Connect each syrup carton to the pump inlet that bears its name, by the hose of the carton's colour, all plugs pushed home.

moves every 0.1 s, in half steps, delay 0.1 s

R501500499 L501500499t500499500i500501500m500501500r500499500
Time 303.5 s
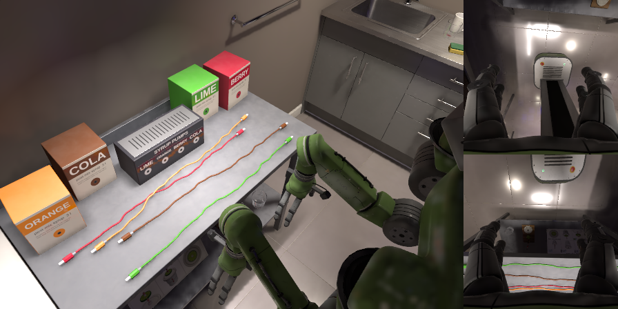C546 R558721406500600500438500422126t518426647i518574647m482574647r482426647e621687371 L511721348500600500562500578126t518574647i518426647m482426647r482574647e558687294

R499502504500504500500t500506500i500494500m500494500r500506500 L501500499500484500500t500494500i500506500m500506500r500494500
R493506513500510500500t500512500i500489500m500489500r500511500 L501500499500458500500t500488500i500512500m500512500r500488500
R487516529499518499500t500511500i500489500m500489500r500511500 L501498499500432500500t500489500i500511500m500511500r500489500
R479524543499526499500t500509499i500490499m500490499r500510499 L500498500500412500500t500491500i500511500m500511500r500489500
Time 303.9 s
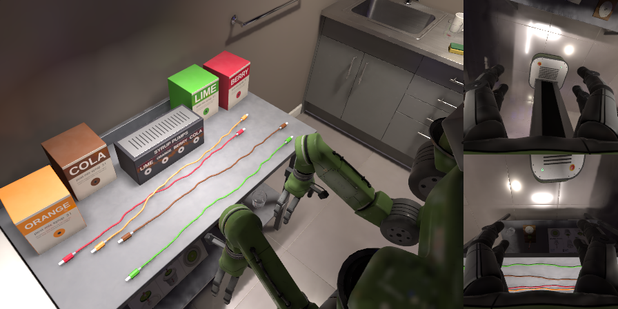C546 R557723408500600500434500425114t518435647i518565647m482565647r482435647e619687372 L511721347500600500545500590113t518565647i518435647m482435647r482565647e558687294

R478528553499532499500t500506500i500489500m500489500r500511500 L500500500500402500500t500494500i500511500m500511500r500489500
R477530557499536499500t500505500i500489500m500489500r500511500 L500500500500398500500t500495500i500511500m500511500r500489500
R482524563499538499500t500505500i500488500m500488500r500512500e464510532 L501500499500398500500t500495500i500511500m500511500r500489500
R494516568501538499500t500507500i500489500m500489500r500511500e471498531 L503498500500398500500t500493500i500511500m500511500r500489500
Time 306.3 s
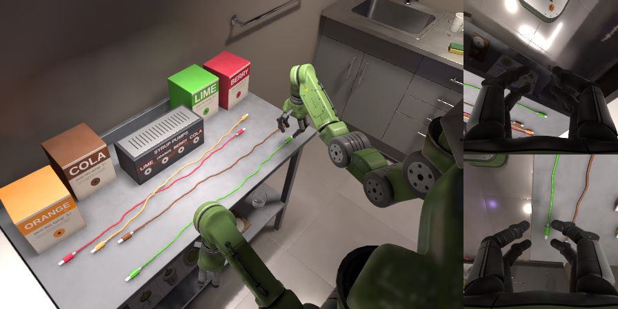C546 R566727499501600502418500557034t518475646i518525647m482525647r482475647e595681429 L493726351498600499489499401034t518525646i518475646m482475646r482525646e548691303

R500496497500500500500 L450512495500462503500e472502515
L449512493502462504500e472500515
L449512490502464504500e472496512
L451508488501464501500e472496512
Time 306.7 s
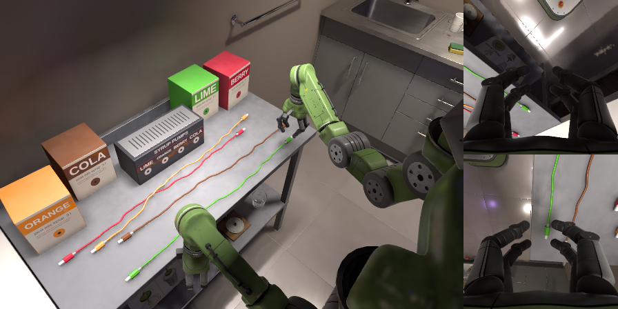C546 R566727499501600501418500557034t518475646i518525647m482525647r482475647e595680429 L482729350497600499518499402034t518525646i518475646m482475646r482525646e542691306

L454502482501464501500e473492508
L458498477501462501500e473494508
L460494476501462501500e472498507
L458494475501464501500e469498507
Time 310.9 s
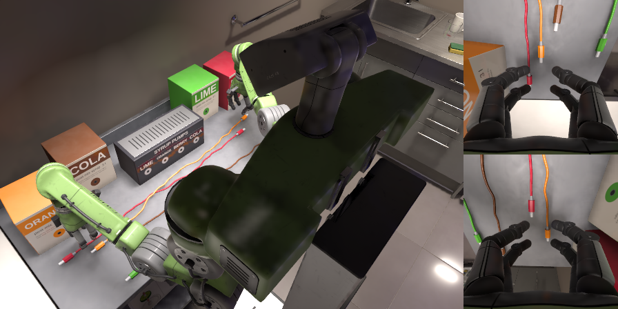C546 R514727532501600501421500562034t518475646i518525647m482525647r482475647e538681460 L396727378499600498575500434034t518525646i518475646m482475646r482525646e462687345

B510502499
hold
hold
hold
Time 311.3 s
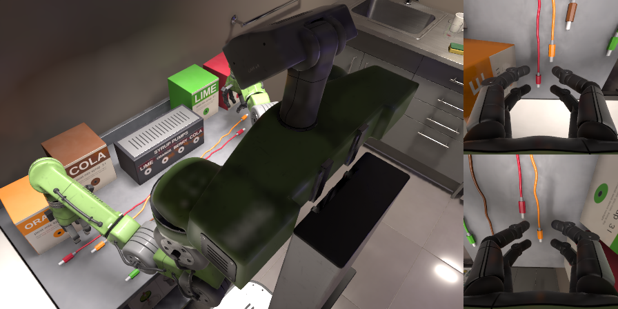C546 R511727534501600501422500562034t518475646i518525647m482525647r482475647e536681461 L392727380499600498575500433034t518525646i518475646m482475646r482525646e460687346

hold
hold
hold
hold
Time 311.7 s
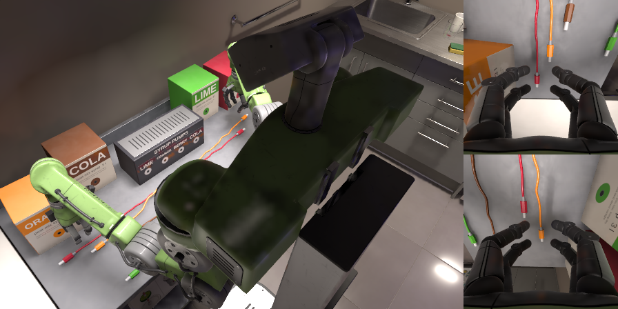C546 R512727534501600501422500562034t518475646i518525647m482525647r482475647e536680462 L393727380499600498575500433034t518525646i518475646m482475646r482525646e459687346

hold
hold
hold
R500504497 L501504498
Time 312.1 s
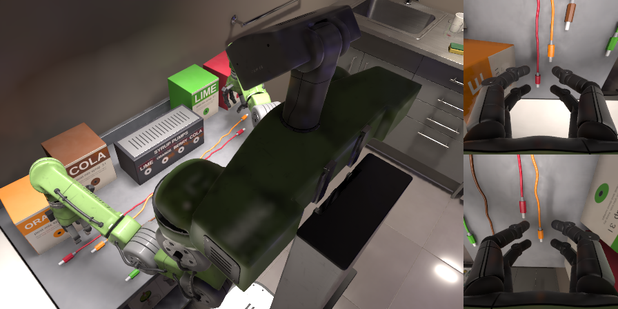C546 R512726534501600501422500562034t518475646i518525647m482525647r482475647e536680462 L393727380499600498575500433034t518525646i518475646m482475646r482525646e459687346

R498518499e497516503 L500518500e496518502
R500532497e499532502 L498534499e496534502
R501542498e499542502 L500544497e499542502
R501540498e499542502 L503542497e499542502
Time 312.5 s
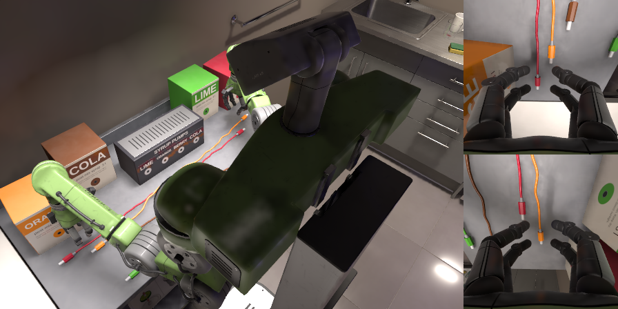C546 R511731534501600501422500562034t518475646i518525647m482525647r482475647e536684462 L393731380499600498575500433034t518525646i518475646m482475646r482525646e459691346

R501530498e497536503 L503532497e499536502
R503514497 L501514498e496522502
Le496506502
hold
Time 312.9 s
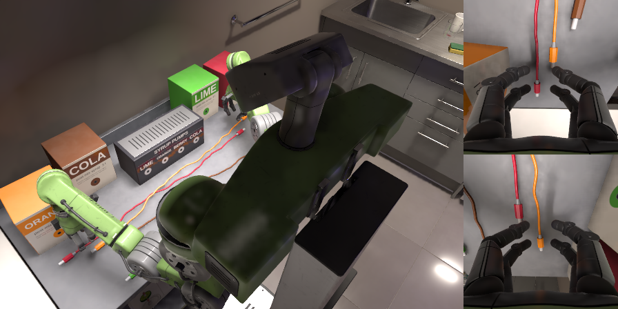C546 R512737534501600502422500562034t518475646i518525647m482525647r482475647e536692462 L393738380498600498575500433034t518525646i518475646m482475646r482525646e459698346

hold
hold
hold
E510505
E527512
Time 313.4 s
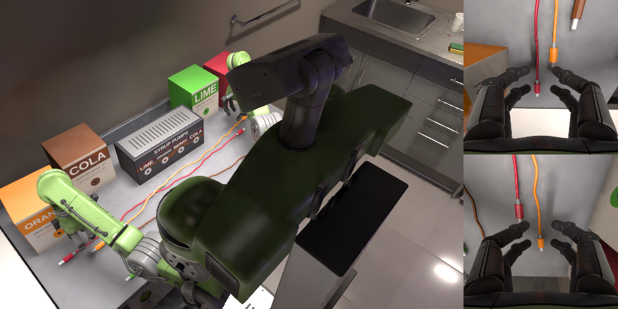C546 R512737534501600501422500562034t518475646i518525647m482525647r482475647e536692462 L393737380499600498575500433034t518525646i518475646m482475646r482525646e459698346

E538517
E532514
hold
hold
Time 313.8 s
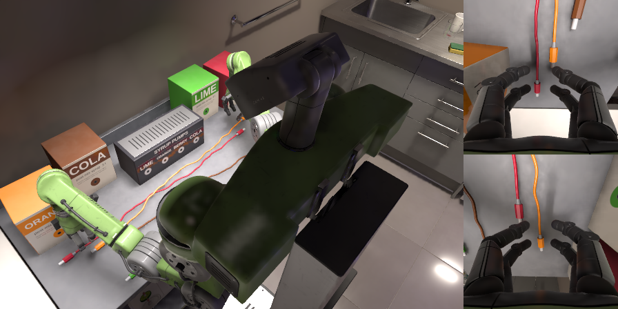C546 R512737534501600501422500562034t518475646i518525647m482525647r482475647e536692462 L393738380499600498575500433034t518525646i518475646m482475646r482525646e459698346

hold
hold
hold
hold
L496508493t500499500i500501500m500501500r500499500
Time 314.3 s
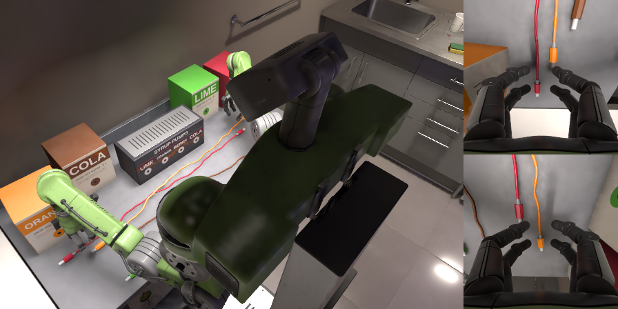C546 R512738534501600501422500562034t518475646i518525647m482525647r482475647e536692462 L393738380499600498575500433034t518525646i518475646m482475646r482525646e459698346

L489520488t500497499i500504499m500504499r500496499
L480530483t500489497i500516495m500516495r500484495
L474536480t500498499i500503499m500503499r500497499
L476538479t500491498i500512497m500512497r500488497
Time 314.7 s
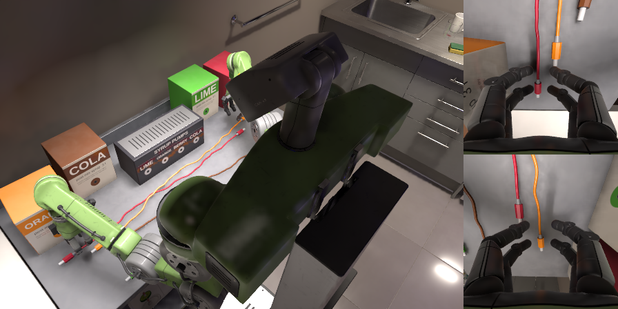C546 R512738534501600501422500562034t518475646i518525647m482525647r482475647e536692462 L390742378499600498575500433018t518518645i518484644m482484644r482516644e458700346

L481536482t500505502i500493503m500493503r500507503
L491534490
L499528496t500506502
L500522497
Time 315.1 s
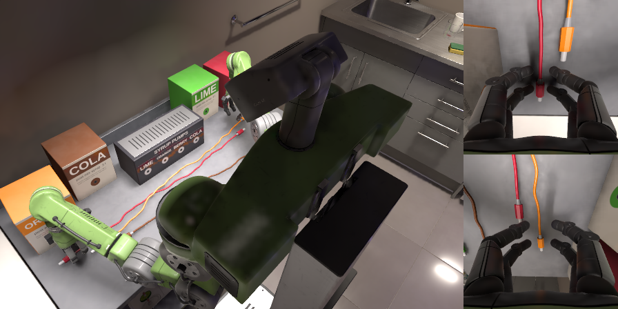C546 R512737534501600502422500562034t518475646i518525647m482525647r482475647e536692462 L386751375499600498575500433027t518522646i518479646m482479646r482521646e456705345

L501514499500498500500
L503510497
L503510497500500500500
Li500498501
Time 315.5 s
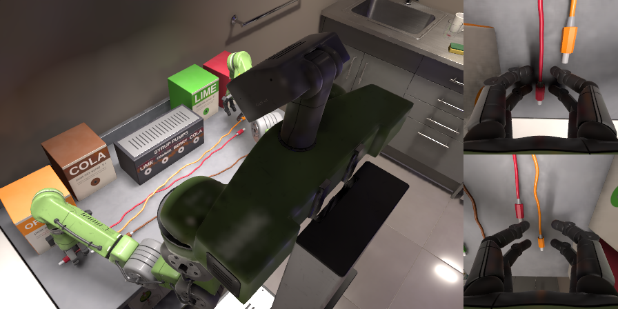C546 R512737534501600501422500562034t518475646i518525647m482525647r482475647e536692462 L386752375499600499575500434027t518522646i518479646m482478647r482522647e456705345

hold
Lt500498500i500501501m500503500r500497500
L500508497t500496500i500504500m500505500r500495500
L500504497m500505500
Lt500496500i500504500m500505500r500495500
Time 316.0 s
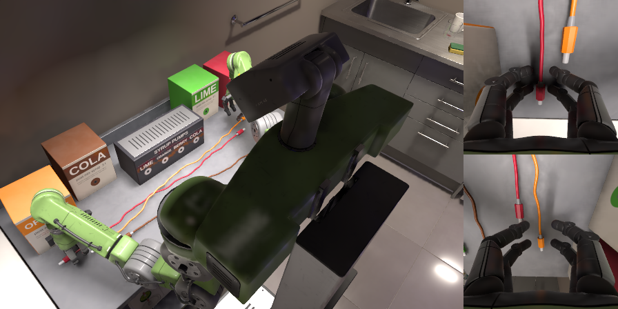C546 R512738534501600501422500562034t518475646i518525647m482525647r482475647e536692462 L386752375499600499575500434022t518520646i518481646m482481647r482518647e456705345

L503504497t500496500i500504500m500505500r500495500
Lt500496500m500505500r500495500
R500498497 Lt500496500i500504500m500502500r500498500
Lt500496501i500504501m500500499r500500499
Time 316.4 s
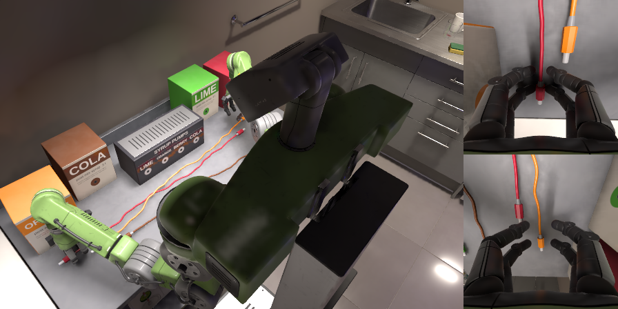C546 R512738534501600501422500562034t518475646i518525647m482525647r482475647e536692462 L386752375498600499575500434014t518515646i518485646m482484647r482516647e456705345

Lt500496501i500504501
Lt500495500i500504500
Lt500494500i500506500
Lt500494500i500506500m500499501r500501501
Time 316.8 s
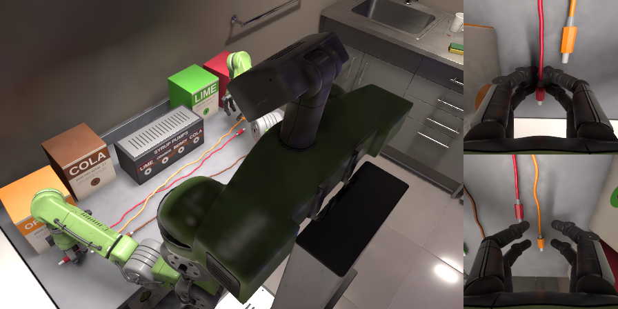C546 R512738534501600501422500562034t518475646i518525647m482525647r482475647e536692462 L386752375499600499575500434005t518510647i518489647m482483646r482516646e456705345

Lt500494500
Lt500493499i500507499
Lt500492499i500508499
Lt500490496i500512495m500510497r500490497
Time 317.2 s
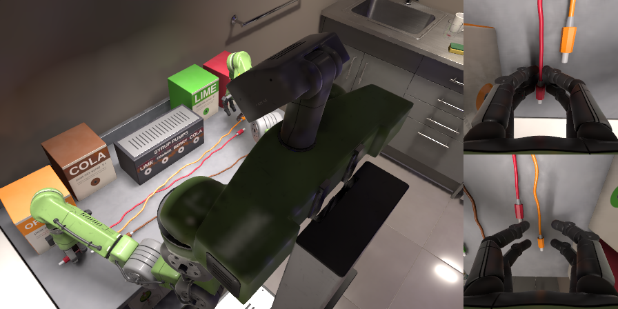C546 R512738534501600501422500562034t518475646i518525647m482525647r482475647e536692462 L386751375499600499575500434003t518509649i518490648m482482647r482517647e456705345

Lt500479489i500528485m500526489r500474489
Lt500469481i500540473m500537479r500463479
Lt500467479i500542470m500538476r500462476
L500506497
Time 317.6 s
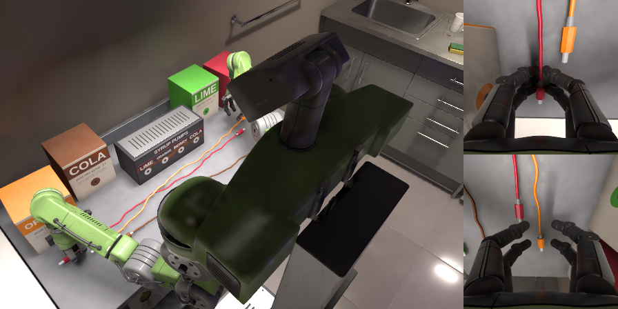C546 R512738534501600501422500562034t518475646i518525647m482525647r482475647e536692462 L386751375499600499575500434002t518509648i518490648m482487646r482513646e456705345

L502500496
L503492497
L506474503
L512456511500502500500
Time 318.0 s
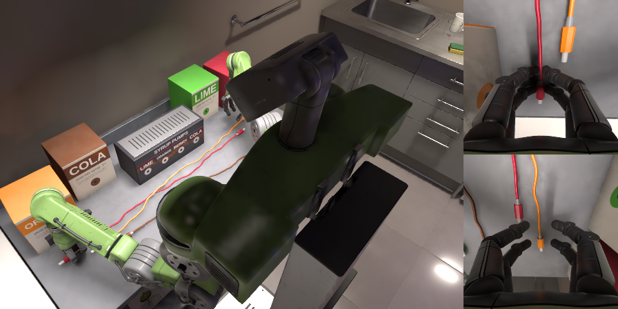C546 R511738534501600501422500562034t518475646i518525647m482525647r482475647e536692462 L386749375499600499575500434002t518508648i518491648m482487646r482513646e456704345

L529448523500508500500
L545448535501514501500
L558456547499524501500
L569464556497530503500
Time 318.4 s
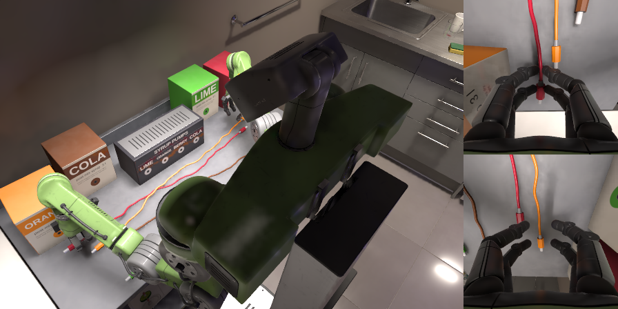C546 R512737534501600501422500562034t518475646i518525647m482525647r482475647e536692462 L395739383497600499567501426002t518508648i518491648m482487646r482513646e461700347

L576468561497534503500
L579470561499536501500
L579470561499538501500
L579470561499538501500
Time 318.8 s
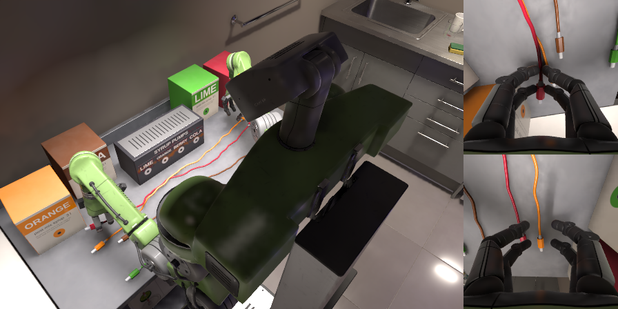C546 R512738534501600501422500562034t518475646i518525647m482525647r482475647e536692462 L409733394494600498549501413002t519508648i518491648m482487646r482513646e467698348

Re499502501 L579470561499536501500e528472513
L576470561499536501500e522478515
L572472559499536501500
L565474554499536501500
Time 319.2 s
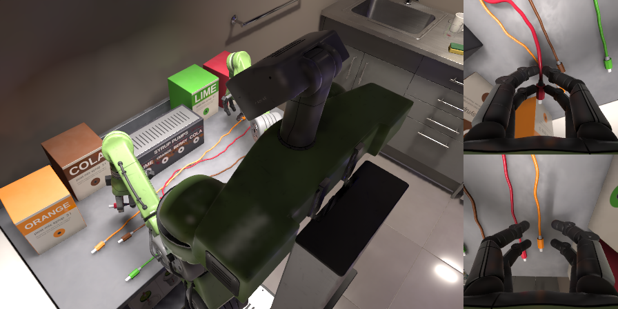C546 R512738534501600501422500562034t518475646i518525647m482525647r482475647e536692462 L428726410491600498520500402002t519508648i518491648m482487646r482513646e475692352

L549478548500536500500
L532482541501536499500
L514486536501538499500
L505490533501538499500
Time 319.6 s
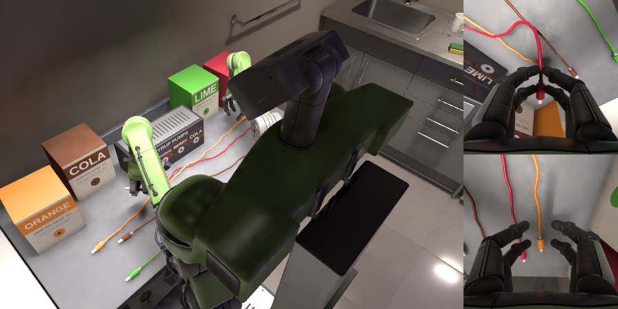C546 R512738534501600501422500562034t518475646i518525647m482525647r482475647e536692462 L436722420491600500492499400002t519508648i518491648m482487646r482513646e476689357

L514500533501536499500
L528510537500534497500
Re499502501 L549522542499534496500e507502523
L564532547499534496500e513508523
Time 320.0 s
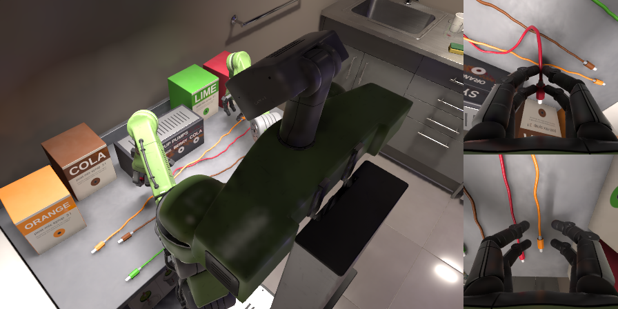C546 R511738534501600502422500562034t518475646i518525647m482525647r482475647e536692462 L442724428493600501466499406002t519508648i518491648m482487646r482513646e476688361

Re497496503 L574538549499536496500
L578540551499536493500
L575540551499532493500
L565540549499530493500
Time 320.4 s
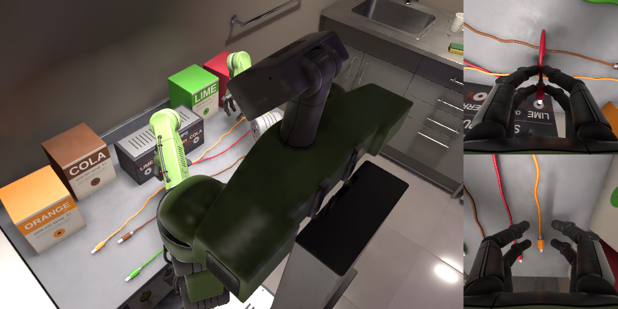C546 R512738534501600501422500562034t518475646i518525647m482525647r482475647e536692462 L456732439497600500445498417002t519508648i518491648m482487646r482513646e479690366

L544536546500524494500
L521530541502516496500
L500522530501510499500
L486514521
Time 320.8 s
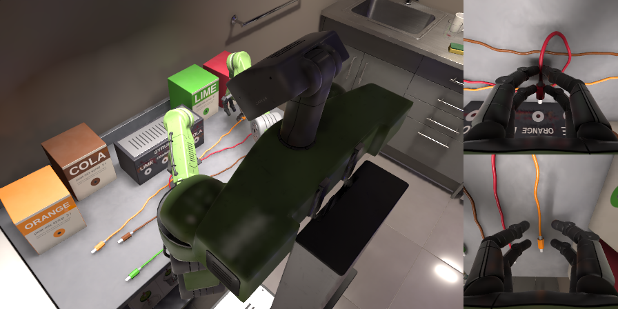C546 R512738534501600501422500562034t518475646i518525647m482525647r482475647e536692462 L464739449500600499432499426002t519508648i518491648m482487646r482513646e481692374

L485506511
L491502502
hold
hold
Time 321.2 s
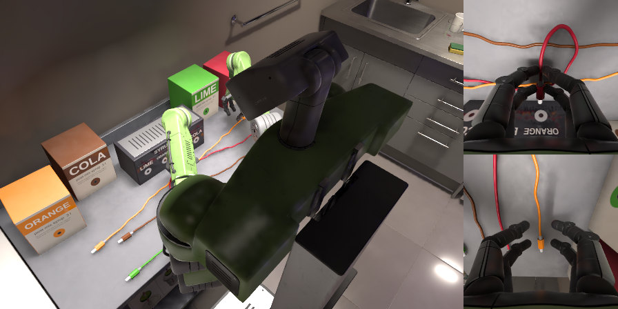C546 R511738534501600501422500562034t518475646i518525647m482525647r482475647e536692462 L462741451500600499431499427002t519508648i518491648m482487646r482513646e479693377

hold
hold
hold
L497498497
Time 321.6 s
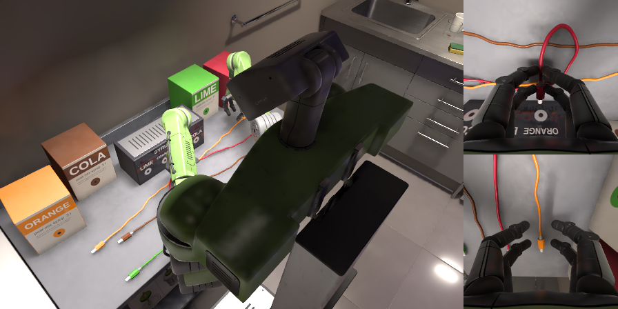C546 R512738534501600501422500562034t518475646i518525647m482525647r482475647e536692462 L462741451500600500432500427002t519508648i518491648m482487646r482513646e479693377

hold
hold
hold
L514496504
L530492516
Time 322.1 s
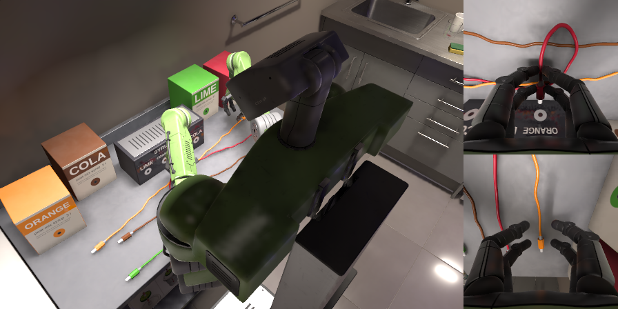C546 R512738534501600501422500562034t518475646i518525647m482525647r482475647e536692462 L462741451500600500432500427002t519508648i518491648m482487646r482513646e480693378

L551488532501500499500
L563488543
L553492547
L530498543
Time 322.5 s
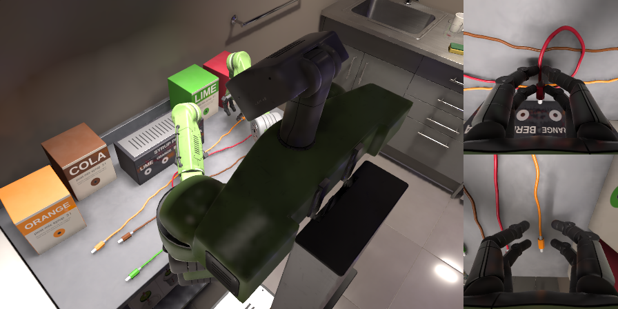C546 R512738534501600501422500562034t518475646i518525647m482525647r482475647e536692462 L473739459500600500431500427002t519508648i518491648m482487646r482513646e483690385

L505504533
L488508522
L485506511
L491502502
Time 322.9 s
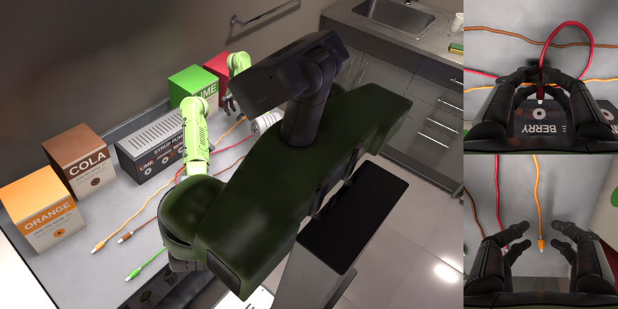C546 R511738534501600501422500562034t518475646i518525647m482525647r482475647e536692462 L473741466500600499431500427002t519508648i518491648m482487646r482513646e483688390

L497498500
hold
hold
hold
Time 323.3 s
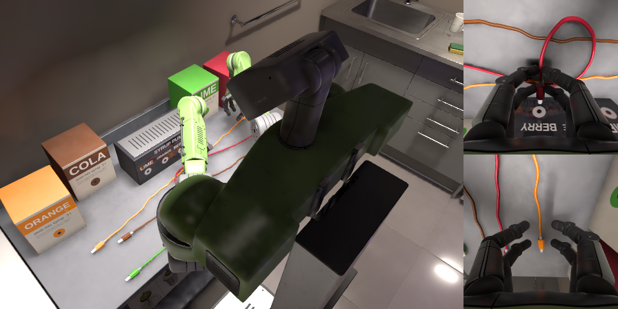C546 R512738534501600501422500562034t518475646i518525647m482525647r482475647e536692462 L473741467500600500432500427002t519508648i518491648m482487646r482513646e483688391

L494498503
L488498511
L484498515
L481498517501500501500
